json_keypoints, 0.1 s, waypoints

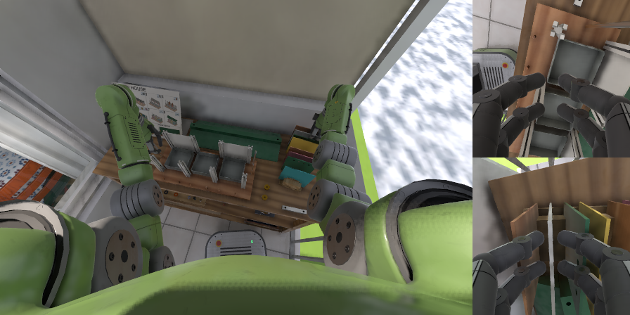R 604 -449 161, 0 -2 -100, -90 43 0, 13, tips 18 -15 147, 18 15 147, -18 14 146, -18 -14 146. L 498 326 264, 0 0 -100, 100 -2 0, 13, tips 19 14 147, 18 -14 147, -18 -15 147, -18 15 146. Base. Camera 101 -4 830, 50 -3 -87, -5 -100 0
{"right": {"points": [604.6, -447.1, 281.4, 618.9, -456.0, 161.5, 589.1, -441.9, 161.4], "thumb": [18.4, -14.5, 146.9], "index": [18.4, 14.5, 146.6], "middle": [-18.4, 14.3, 146.3], "ring": [-18.4, -14.0, 146.4]}, "left": {"points": [498.4, 326.6, 383.7, 514.7, 326.1, 263.7, 482.0, 326.7, 263.7], "thumb": [18.6, 14.3, 146.6], "index": [18.4, -14.4, 146.7], "middle": [-18.4, -14.6, 146.9], "ring": [-18.4, 14.5, 146.4]}, "base": [0.0, 0.0, 0.000]}

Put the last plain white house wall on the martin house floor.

{"right": {"points": [604.3, -447.2, 280.9, 613.3, -453.5, 161.0, 594.2, -444.5, 160.9], "thumb": [18.4, -7.6, 147.0], "index": [18.4, 9.5, 146.6], "middle": [-18.4, 10.2, 146.3], "ring": [-18.4, -9.0, 146.4]}, "left": {"points": [498.5, 326.5, 383.7, 514.7, 326.0, 263.7, 482.0, 326.6, 263.7], "index": [18.4, -15.0, 146.6], "middle": [-18.4, -14.6, 147.0], "ring": [-18.4, 14.3, 145.7]}, "base": [-0.1, -0.1, 0.000]}
